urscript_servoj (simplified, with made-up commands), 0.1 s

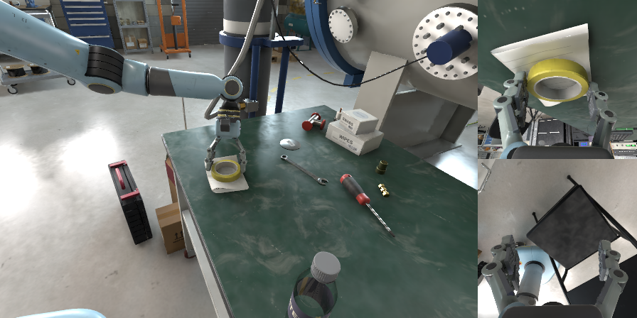R joints 52 0 49 0 -98 0, 629 -241 828, 0 0 -100, 0 -100 0, 104. L joints 21 49 53 72 -89 76, 426 570 779, 12 -42 -90, 97 26 1, 81. Torso joints 441. Camera 652 45 1222, -27 77 -58, 94 35 3
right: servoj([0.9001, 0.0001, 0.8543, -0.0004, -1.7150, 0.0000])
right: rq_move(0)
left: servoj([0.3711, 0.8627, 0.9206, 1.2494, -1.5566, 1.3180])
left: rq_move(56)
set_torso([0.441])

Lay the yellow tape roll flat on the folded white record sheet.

right: servoj([0.9009, 0.0001, 0.8524, -0.0002, -1.7143, -0.0001])
left: servoj([0.3690, 0.8642, 0.9246, 1.2497, -1.5561, 1.3209])
left: rq_move(80)
